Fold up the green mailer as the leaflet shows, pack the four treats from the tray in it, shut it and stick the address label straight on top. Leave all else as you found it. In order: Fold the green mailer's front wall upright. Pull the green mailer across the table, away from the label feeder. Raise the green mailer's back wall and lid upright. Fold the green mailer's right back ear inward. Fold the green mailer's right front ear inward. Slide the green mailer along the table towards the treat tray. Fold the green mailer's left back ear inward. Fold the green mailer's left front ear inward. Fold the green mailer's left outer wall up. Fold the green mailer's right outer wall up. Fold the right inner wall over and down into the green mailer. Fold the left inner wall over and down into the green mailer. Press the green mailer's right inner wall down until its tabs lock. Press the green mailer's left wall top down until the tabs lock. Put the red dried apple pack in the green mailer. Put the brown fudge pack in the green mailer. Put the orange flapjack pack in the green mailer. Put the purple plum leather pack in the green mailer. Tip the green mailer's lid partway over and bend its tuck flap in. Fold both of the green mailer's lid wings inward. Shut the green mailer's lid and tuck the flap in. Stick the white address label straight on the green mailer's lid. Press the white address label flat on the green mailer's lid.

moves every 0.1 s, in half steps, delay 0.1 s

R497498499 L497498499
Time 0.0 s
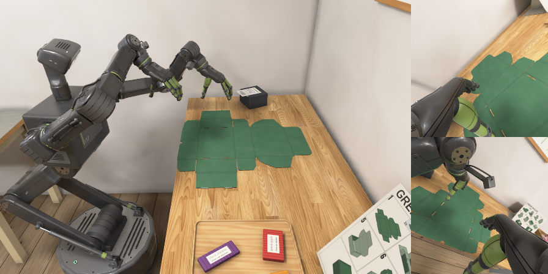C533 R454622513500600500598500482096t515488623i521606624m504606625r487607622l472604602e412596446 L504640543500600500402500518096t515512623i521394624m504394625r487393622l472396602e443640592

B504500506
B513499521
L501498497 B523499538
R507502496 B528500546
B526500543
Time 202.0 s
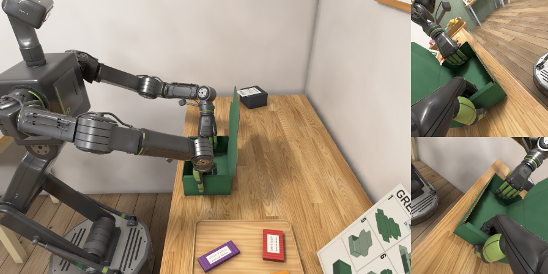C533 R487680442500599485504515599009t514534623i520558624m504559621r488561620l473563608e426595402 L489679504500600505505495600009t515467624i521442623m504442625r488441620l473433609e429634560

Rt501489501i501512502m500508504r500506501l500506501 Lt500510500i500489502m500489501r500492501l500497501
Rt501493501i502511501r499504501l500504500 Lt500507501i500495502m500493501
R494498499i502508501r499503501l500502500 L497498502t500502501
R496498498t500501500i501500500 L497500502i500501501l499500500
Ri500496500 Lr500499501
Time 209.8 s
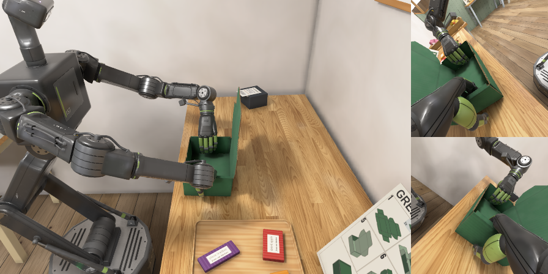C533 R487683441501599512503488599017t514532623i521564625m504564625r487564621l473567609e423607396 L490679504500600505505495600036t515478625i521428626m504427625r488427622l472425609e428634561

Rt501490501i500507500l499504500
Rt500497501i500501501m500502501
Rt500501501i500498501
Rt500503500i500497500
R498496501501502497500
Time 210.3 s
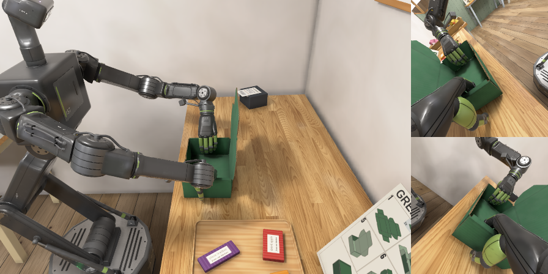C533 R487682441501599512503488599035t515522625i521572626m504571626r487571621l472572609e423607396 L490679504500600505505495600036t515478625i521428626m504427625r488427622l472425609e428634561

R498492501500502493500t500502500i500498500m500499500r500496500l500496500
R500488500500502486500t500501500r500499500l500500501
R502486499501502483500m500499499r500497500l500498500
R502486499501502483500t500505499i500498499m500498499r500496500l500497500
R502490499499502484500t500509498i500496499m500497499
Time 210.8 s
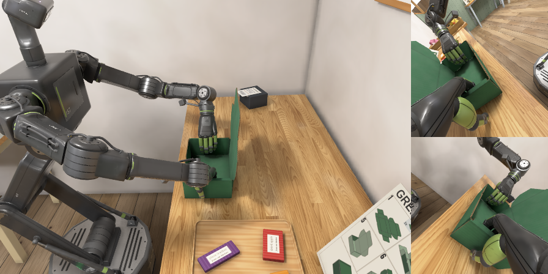C533 R488681440511599512504487599032t515523624i521570626m504570625r487568621l472571609e420605392 L489679504500600505505495600036t515478625i521427626m504427625r488427622l472425609e428634560

R502494499499500484500t500510498i500495499
R503496501501500483500t501511497i500495499m500497499
R503496501499502481500t501511497i500494498m500497499r500498499
R503496501499502481500t501508498r500497499
R503496501501502483500i500496499r500499500
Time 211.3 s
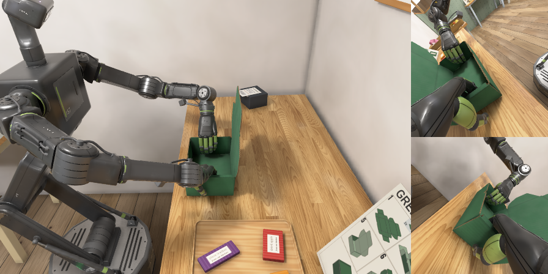C533 R490680440527596511503487599015t516535622i521565624m504566624r487565621l472568609e416604387 L490679504500600505505495600036t515478625i521427626m504427625r488427622l472425609e428634560

R502500499499502484500t500505499i500494499m500497500r500499500l500497500
R502498499500502486500t500505499m500497500r500499500l500496500
R501496502501502490500t500504499m500497500
Rt500501500i500498500l500497500
Rt499499501i500500501l500499500
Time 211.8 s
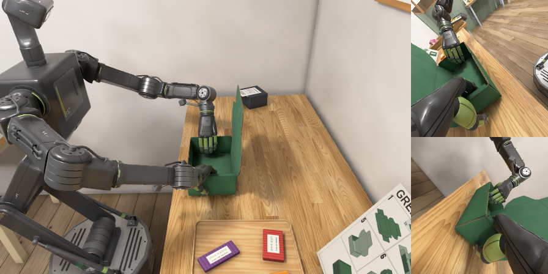C533 R491680440538592511503487599009t516538622i521560623m504562624r487564621l472565609e413605383 L489679504500600505505495600036t515478625i521427626m504427625r488427622l472425609e429634560

Rt499497502i500501501m500500501
Rt499496501i500502501r500501500
Rt499498501i500499500
Rt500505499i500497500m500498500
Rt501512496i500494498m500496498r500499500l500499500
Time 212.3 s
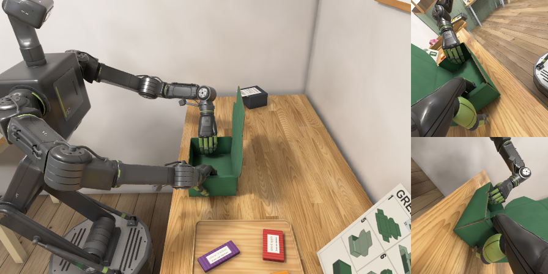C533 R491680440538592511503487599015t515532624i521562625m504563625r487564621l472564609e413605383 L490679504500600505505495600036t515478625i521427626m504427625r488427622l472425609e429634560

Rt502514495i500493498m500496498
Rt501512496i499493498m500495498
R498498501t501508498l501498500
Rr500499500
Rt501509497
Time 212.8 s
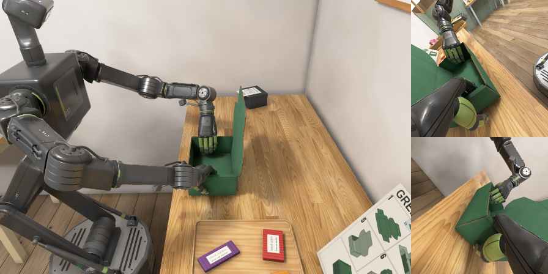C533 R491680440538592511503487599006t515539622i520558624m504560624r487563621l472563609e413605383 L490679504500600505505495600036t515478625i521427626m504427625r488427622l472425609e429634560

Ri500495498m500496499l500498499
hold
Ri500494498r500499500
R498500501l500499500
R498502501
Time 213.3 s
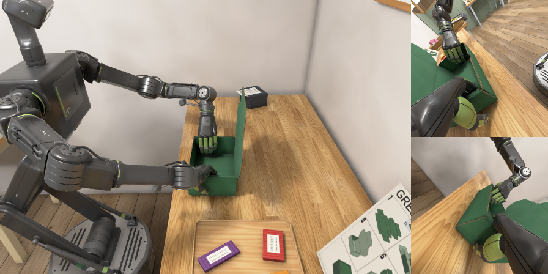C533 R491680440538592511503487599005t516539623i521558624m504559624r487562621l472562609e413605383 L490679504500600505505495600036t515478625i521427626m504427625r488427622l472425609e429634560

R497504502
R497504502t500510497r500499500
R498506504
R499506503
R498508501
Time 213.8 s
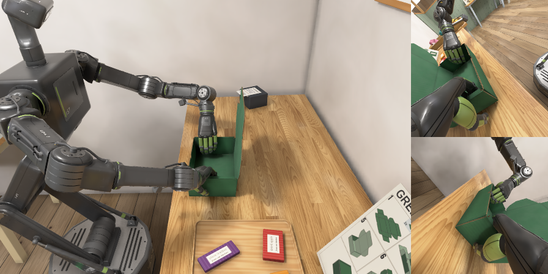C533 R491681440538592511503487599005t515539623i521558624m504559624r487561621l472562609e413606384 L489679504500600505505495600036t515478625i521427626m504427625r488427622l472425609e429634560

R497510502 L498498501
R497512502
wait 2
R497514502
R497516502
R497520502
R497522502
Rt502511496
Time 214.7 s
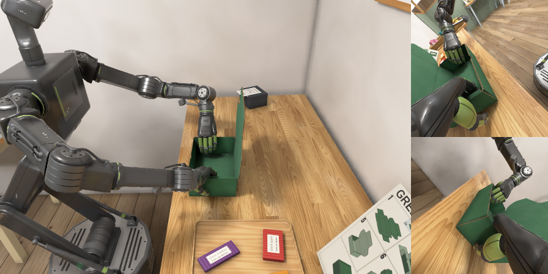C533 R491682440539592511504486599005t515539623i521558624m504559624r487561621l472562609e413607384 L489679504500600505505495600036t515478625i521427626m504427625r488427622l472425609e429633560

hold
hold
Rt501506498i500497499m500498499
Rt500500501i500499500m500499500
Rt500498500i500502500m500502500r500502500l500502500
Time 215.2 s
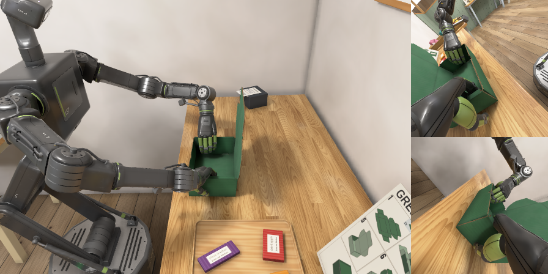C533 R491682440538592511504486599005t514539622i521558624m504559624r487561621l472562609e414607384 L489679504500600505505495600036t515478625i521427626m504427625r488427622l472425609e429633560

Rt500496500i500504500m500505500r500505500l500503500
Ri500505500r500504500l500505500
Ri500503500
Ri500501500
R496508498
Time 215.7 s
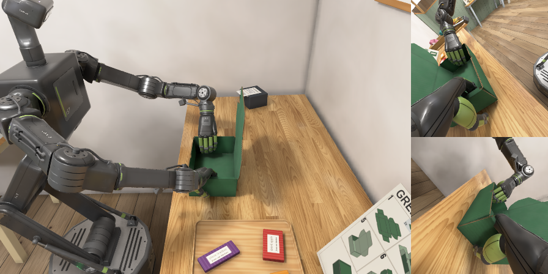C533 R491683440537592511504486599015t514534623i521563624m504564624r487565621l472566609e414608385 L489679504500600505505495600036t515478625i521427626m504427625r488427622l472425609e429633560

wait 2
R496512498
R496514498
R496518498499498498500
R496520498
hold
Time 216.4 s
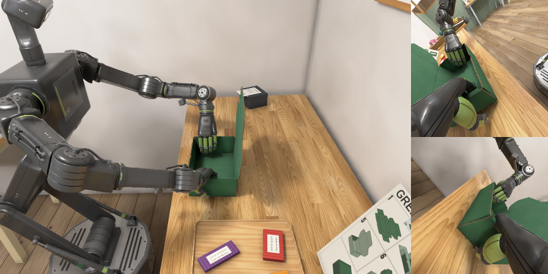C533 R491684440537592511504486599015t514534623i521563624m504564624r487565621l472567609e414608385 L489679504500600505505495600036t515478625i521427626m504427625r488427622l472425609e429634560

hold
Ri500499500
R497518495
Rt501501500
hold
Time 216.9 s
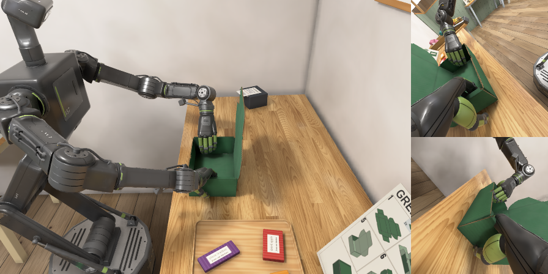C533 R491684440537592511503486599015t514533623i521562624m504564624r487565621l472567609e414608385 L489679504500600505505495600036t515478625i521427626m504427625r488427622l472425609e429633560

R497514495
R497510495t501499500i500502500m500502500r500502500l500503500
R497506495t501496501i500503501m500503501
R495502496t501491501i500507501m500505501r500505501l500505500
R496496498m500504501
R496490498t500492500i500506500m500505500r500505500l500505500
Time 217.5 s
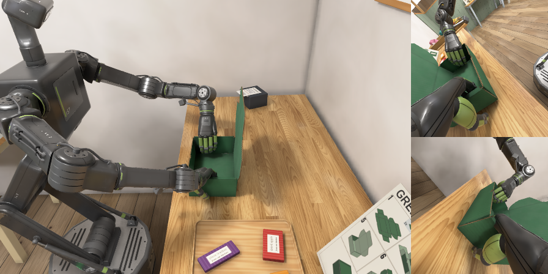C533 R491683440537592511503487599025t515528624i521567625m504568625r487568621l472571609e414607385 L489679504500600505505495600036t515478625i521427626m504427625r488427622l472425609e429633560

R497486499t500495500i500504500m500505500r500504500l500504500
R497484499t500495500i500505500m500505500r500505500l500505500
R498484501t500496500m500504500
R497486502
hold
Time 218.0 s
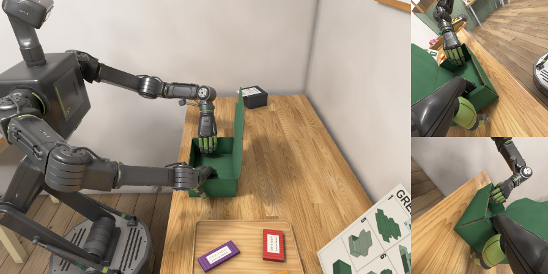C533 R491680440538592511503487599040t515520624i521574625m504575625r487575622l472577609e413606384 L489679503500600505505495600036t515478625i521427626m504427625r488427622l472425609e429634560

R498496501
hold
hold
L500496500498500494500
L503494501495500489500
L506494501493502486500
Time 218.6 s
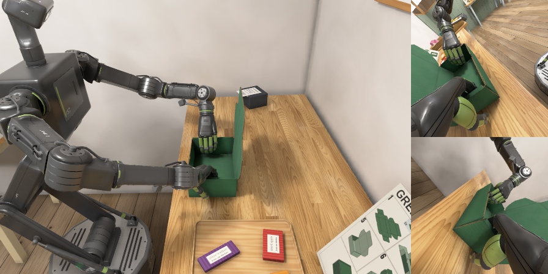C533 R491680440538592511503487599041t515519624i521575625m504575625r487575622l472577609e413605383 L490679503503600504504495600036t515478625i521427626m504427625r488427622l472425609e428634561

L508494502492502484500
L510494501491502482500
L510494501489502481500i500501500m500501500r500501500l500501500
L510496501491502480500
L510498501491502480500t500498500r500502500l500502500
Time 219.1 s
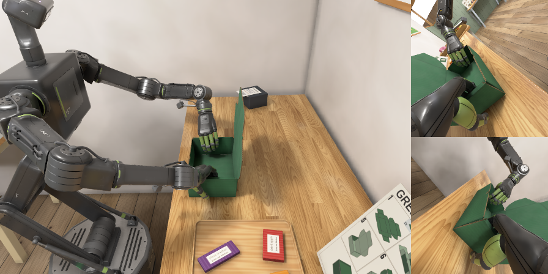C533 R491680440538592511503487599041t515519624i521575625m504575625r487575622l472577609e413605383 L494678503519598496506503600036t515478624i521428626m504428625r488427622l472425609e425637565

L512500499491504482500t501493499i500503499m500501499
L513498498491504482500t500497500i500503500m500503500r500503500l500503500
L512500499491502480500t500496499m500502499
L510502501491502480500t500500501i500502500m500503500r500503500l500503500
L506504501492502484500t500497500m500501500
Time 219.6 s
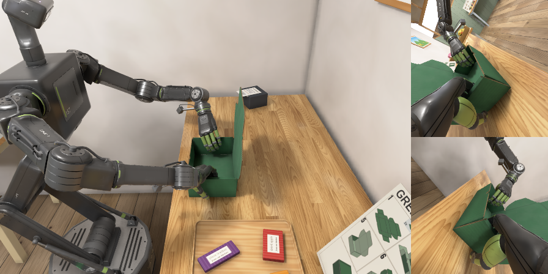C533 R491680440538592511503487599041t515519624i521575625m504575625r487575622l472577609e413605384 L498678502535593488510509599028t515474624i521431625m504431625r488430622l472428609e422641568

L503504501493502486500t500500501i500502500m500502501r500502500l500502500e489508509
L498508501t500496499i500503500m500501500
L498510501t500500499i500499500m499500500
L498510501t500501500i501500500m500501500
L498508501i500499500
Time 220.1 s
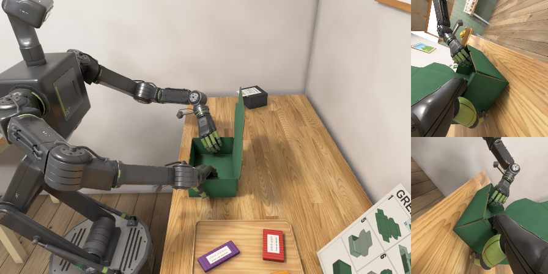C533 R491680440538592511503487599041t515519624i521575625m504575625r487575622l472577609e413605384 L499680502543589484512512599024t515471624i521433625m504432625r488433622l472430609e419644570

L497508502
L497508502
L497508502
L498510501
hold
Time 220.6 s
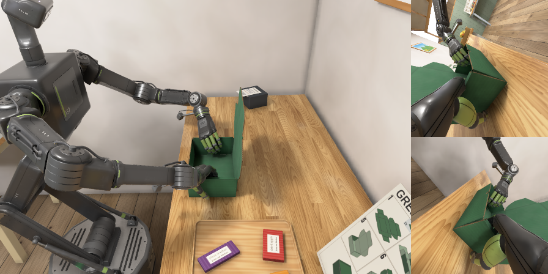C533 R491680440538592511503487599041t515519624i521575625m504575625r487575622l472577609e413605384 L499682502542589484511512599026t515474625i521433625m504433625r488433622l472430609e419644569

hold
hold
L498510504
L498512504
L498516504
L498518504
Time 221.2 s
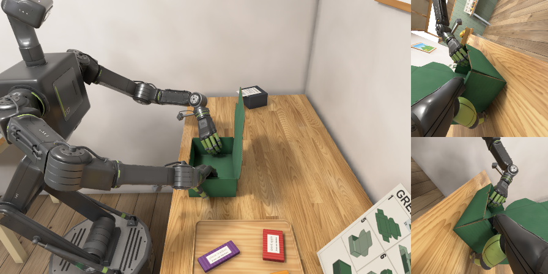C533 R491680440538592511503487599041t515519624i521575625m504575625r487575622l472577609e413605384 L499682502542589484511513599026t515474625i521433625m504433625r488433622l472430609e419644569

L498518504
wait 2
L498514504t500496499i500501500m500501500r500501500l500501500
L498512504t501492498i500503499m500502499r500502500l500502500
L498508504t500496499i500501500m500501500
L496506505t501491498i500505499m500503499
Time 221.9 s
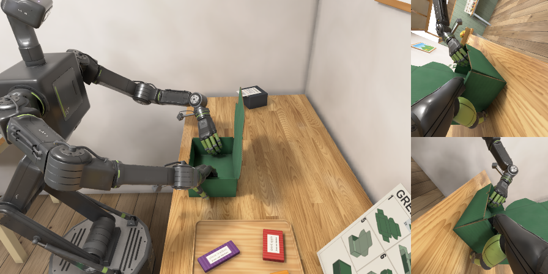C533 R491680440538592511503487599041t515519624i521575625m504575625r487575622l472577609e414605384 L499682501542589483511513599021t515470624i521434625m504434625r488434622l473431609e419644568

L498506504t501486496i500507498m500504499
L498506504t501484495i500509498m500505499
Lt499508502i500497501m500499501
Lt499512503
Lt499510503m500503501r500505500l500505500
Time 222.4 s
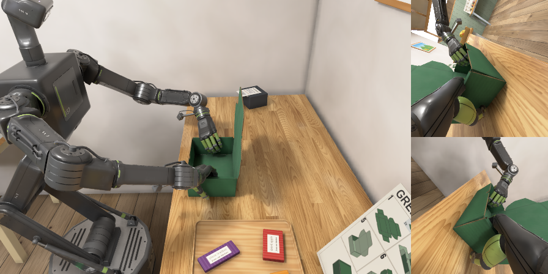C533 R491680440538592511503487599041t515519624i521575625m504575625r487575622l472577609e413605384 L499682502542589484511512599008t516462622i521440624m504438624r488435622l473432609e419644569

Lt500503501
Lm500505500r500506500l500505500
Lm500505500r500506500l500505500
Lm500505500r500505500l500505500
Lt500495499i500501500m500501499r500501499l500503500
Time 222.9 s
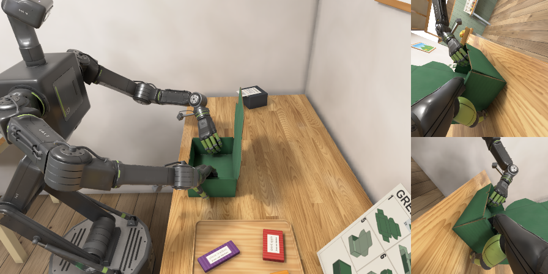C533 R491680440538592511503487599041t515519624i521575625m504575625r487575622l472577609e413605384 L499682502542589484511512599017t515471625i521435625m504441626r488441622l473438609e419644569

Lt501484495i500507498m500503497r500503499
Lt502475491i500512497m500505497r500503499
Lt503476490i500512496m500507497r500503499
Li500508497m500508497r500505498l500503499
Lt503479491m501509496
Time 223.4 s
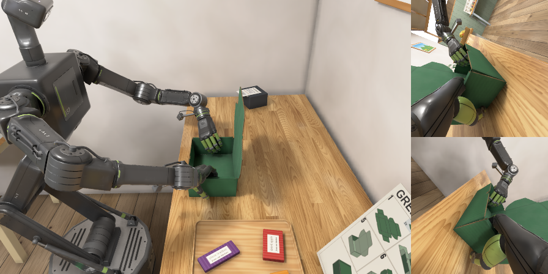C533 R491680440538592511503487599041t515519624i521575625m504575625r487575622l472577609e413605384 L499682502542589484511512599005t515462623i521443623m504443625r488443622l472441609e419644569

Lt502478491i499508497
L497506502499500498500r501505498
Ll501502500
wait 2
L497510502
L497514502t502483493i500506498m500507497r500504499
L497516502t500494498i500502499m500502499r500501500l500501500
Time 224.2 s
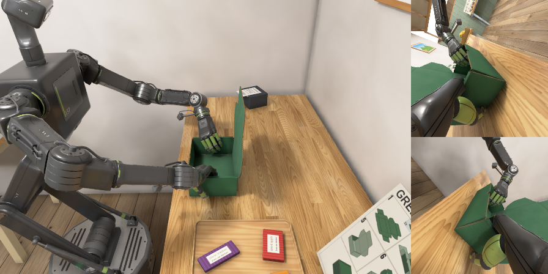C533 R491680440538592511503487599041t515519624i521575625m504575625r487575622l472577609e413605384 L499682502542589484512512599004t515462623i520443623m505444625r488443622l473442609e419644569

L497518502t500501500i500499500m500499500r500499500l500499500
L497522502t500503500i500497500m500497500r500496500l500497500
Lt500504500i500495500m500495500l500496500
Lt500507500i500492501m500492500r500491500l500490500
Lt500507501i500495502l500493500
